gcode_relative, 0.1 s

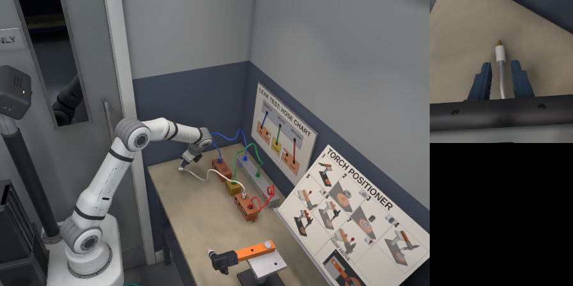R 517 343 907, -27 35 -90, 76 65 2, 26. Camera 261 -825 1975, 25 74 -62, 95 -30 4

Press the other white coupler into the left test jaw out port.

G91 G1 X-0.8 Y1.3 Z-1.6 A-0.1 B0.3 C0.0 S25.6
